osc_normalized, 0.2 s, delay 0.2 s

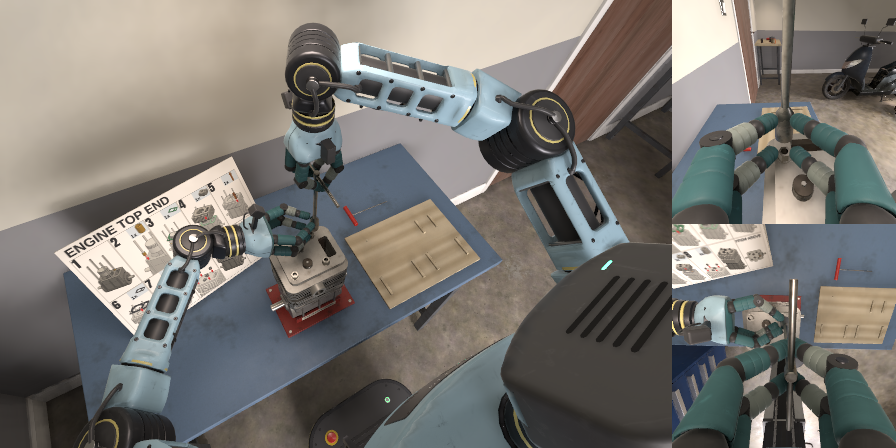R 492 7 446, 0 0 -100, 2 -100 0, 0, tips 19 2 127, 19 8 132, -19 7 132, -19 1 127. L 497 26 296, -10 -96 -26, -100 10 0, 10, tips 19 13 131, 19 -13 131, -19 -13 131, -19 14 131. Base. Camera 144 194 923, 44 -31 -84, -50 -86 6

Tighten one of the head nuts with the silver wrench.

[0.003, 0.041, -0.021, 0.000, 0.000, 0.000, 1.00, 0.000, 0.000, 0.000, 0.000, 0.000, 0.000, 0.000, 0.000, 0.000, 0.000, 0.000, 0.000, 0.000, 0.000, 0.000, 0.000, 0.000, 0.000, 0.82, 0.000, 0.000, 0.000, 0.000, 0.000, 0.000, 0.000, 0.000, 0.000, 0.000, 0.000, 0.000, 0.000, 0.000, 0.000]
